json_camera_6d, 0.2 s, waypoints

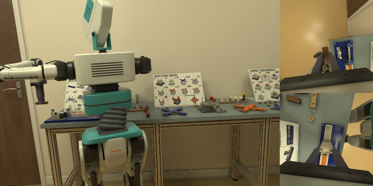R -322 62 1491, 8 98 19, -1 19 -98, 50. L -657 61 1341, 5 98 18, 1 -18 98, 24. Base. Camera 434, -5 -98 -18
{"right": {"position": [-0.322, 0.062, 1.491], "rotation": [0.997, -0.071, -0.027, -0.013, 0.188, -0.982], "gripper": 0.050}, "left": {"position": [-0.657, 0.061, 1.341], "rotation": [-0.999, 0.045, 0.018, 0.010, -0.182, 0.983], "gripper": 0.024}, "base": [0.000, 0.000, 0.000]}

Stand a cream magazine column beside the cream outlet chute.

{"right": {"position": [-0.322, 0.066, 1.492], "rotation": [0.997, -0.071, -0.027, -0.014, 0.189, -0.982], "gripper": 0.040}, "left": {"position": [-0.657, 0.061, 1.341], "rotation": [-0.999, 0.046, 0.018, 0.010, -0.182, 0.983], "gripper": 0.000}, "base": [0.000, 0.000, 0.000]}
